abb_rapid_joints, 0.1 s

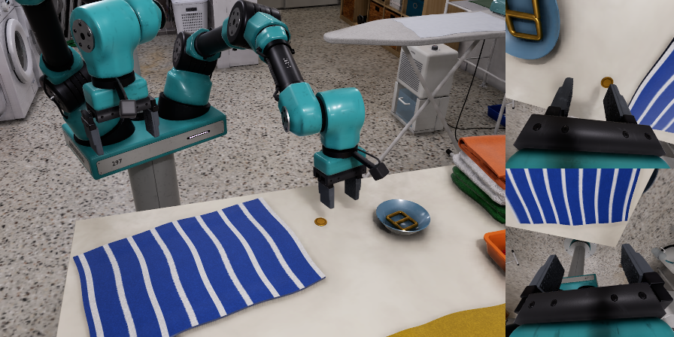R joints -9 28 84 -21 72 17, 649 -280 1126, 0 0 -100, 0 -100 0, 94. L joints -16 65 49 -22 67 14, 835 85 941, 11 -1 -99, -16 -99 -1, 52. Camera 1377 -511 1513, -69 48 -54, 58 81 -2
T_ROB_R: MoveAbsJ [-9.5,28.4,84.0,-20.8,72.0,16.7], vmax, fine, tool0;
T_ROB_R: g_MoveTo 94.0;
T_ROB_L: MoveAbsJ [-15.7,65.2,48.8,-22.4,66.8,14.4], vmax, fine, tool0;
T_ROB_L: g_MoveTo 51.7;

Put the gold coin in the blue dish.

T_ROB_L: MoveAbsJ [-17.6,66.4,48.0,-20.3,71.8,13.5], vmax, fine, tool0;
